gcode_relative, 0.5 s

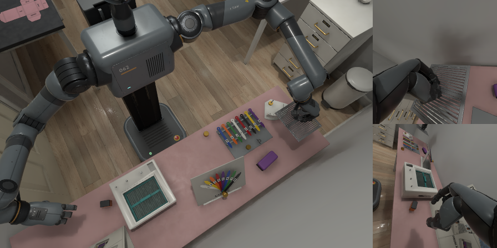R 390 -485 223, 0 0 -100, 64 76 0, 23, tips 17 20 124, 26 73 125, 6 44 75, -13 40 67. L 576 516 189, 1 1 -100, -69 -72 -1, 10, tips 17 -30 123, 24 -57 125, 6 -55 124, -13 -42 57. Base. Camera 612 -144 1043, -31 23 -92, 54 84 3

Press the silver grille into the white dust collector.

T1 G91 G1 X0.0 Y0.0 Z0.0 A0.0 B0.0 C0.0 S22.9
T2 G91 G1 X-32.7 Y-89.1 Z30.2 A-0.2 B0.2 C-8.7 S0.0
